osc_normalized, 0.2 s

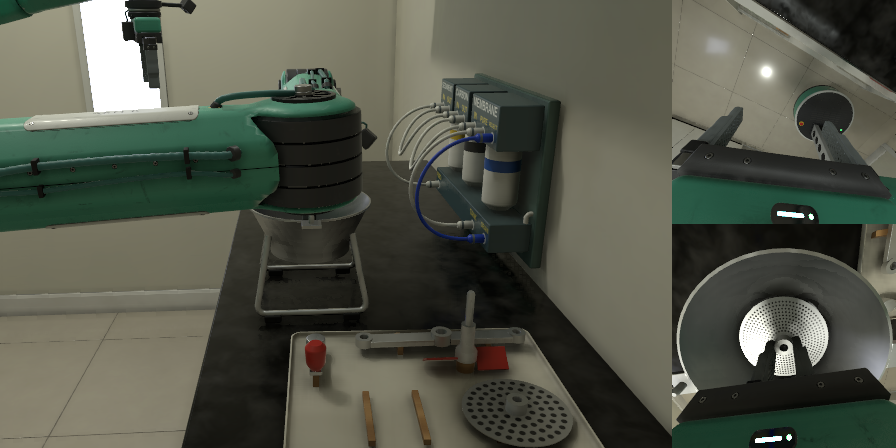R 587 17 123, 0 0 -100, -30 -95 0, 23. L 407 475 312, 0 0 -100, 0 -100 0, 110. Base. Camera 290 -846 453, 35 87 -34, 93 -37 0

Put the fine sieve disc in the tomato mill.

[-0.003, -0.002, -0.061, 0.000, 0.000, 0.000, 1.00, 0.000, 0.000, 0.000, 0.000, 0.000, 0.000, -1.00, 0.000, 0.000, 0.000]
